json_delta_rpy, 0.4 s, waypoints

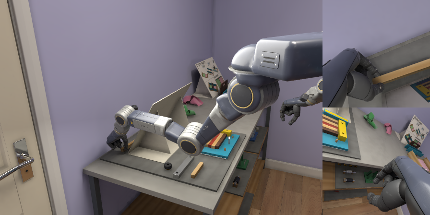R 376 -255 143, 18 2 -98, 97 14 18, 11, tips 15 29 124, 15 66 126, 6 44 74, -10 40 66, -21 40 59. L 648 451 37, 14 -33 -93, -75 -65 12, 2, tips 15 -34 124, 16 -59 125, 7 -44 64, -10 -41 57, -21 -40 52. Base. Camera -435 667 596, 88 -34 -32, -37 -93 -4

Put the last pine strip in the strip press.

{"right": {"position": {"x": -0.3, "y": -0.2, "z": 0.2}, "grip": 0.11, "thumb": {"thumb_x": -0.1, "thumb_y": 0.1, "thumb_z": 0.0}, "index": {"index_x": -0.1, "index_y": 0.7, "index_z": -0.8}, "middle": {"middle_x": -0.1, "middle_y": 0.0, "middle_z": 0.1}, "ring": {"ring_x": 0.0, "ring_y": 0.0, "ring_z": 0.1}, "little": {"little_x": 0.1, "little_y": 0.0, "little_z": -0.6}}, "left": {"position": {"x": -43.8, "y": 40.3, "z": 35.2}, "rotation": {"roll": 2.2, "pitch": -0.7, "yaw": 6.7}, "grip": 0.00, "thumb": {"thumb_x": 3.2, "thumb_y": -18.5, "thumb_z": -6.9}, "index": {"index_x": 3.3, "index_y": 18.7, "index_z": -6.9}, "middle": {"middle_x": 0.0, "middle_y": -0.8, "middle_z": -1.3}, "ring": {"ring_x": -0.6, "ring_y": -2.6, "ring_z": -2.2}, "little": {"little_x": 0.0, "little_y": -1.0, "little_z": -1.0}}, "base": {"forward": 0.2, "left": 0.0, "turn_left": 0.0}}
